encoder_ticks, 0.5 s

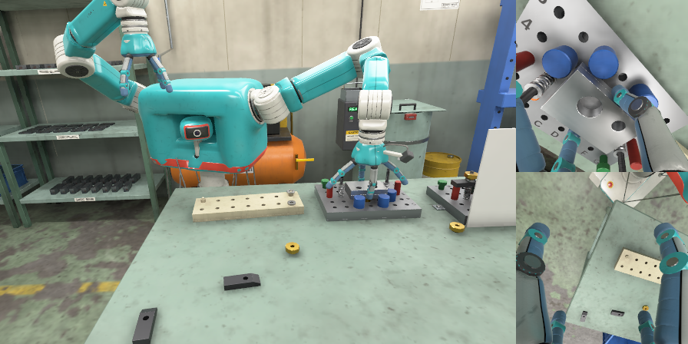R joints 121 21 -53 73 113 -115 -1, 352 40 322, 0 0 -100, 0 100 0, 126, tips 0 -73 123, 72 0 123, 0 72 123, -72 0 123. L joints 66 130 -83 116 -71 71 19, 236 591 59, -4 0 -100, 93 36 -4, 51, tips 0 23 130, 95 0 109, 0 -41 130, -97 0 107. Torso joints 358. Base. Camera 1003 600 395, -87 -35 -36, -36 93 -4
3427,2282,1447,2877,3330,741,2036,126,0,-73,123,72,0,123,0,72,123,-72,0,123,2804,3529,1099,3368,1245,2858,2266,51,0,23,130,95,0,109,0,-41,130,-97,0,107,358,0,0,2048

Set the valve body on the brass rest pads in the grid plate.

3426,2282,1447,2877,3330,741,2036,126,0,-73,123,72,0,123,0,72,123,-72,0,123,2803,3528,1097,3362,1244,2852,2261,37,0,13,127,98,0,106,0,-25,129,-98,0,106,358,0,0,2048
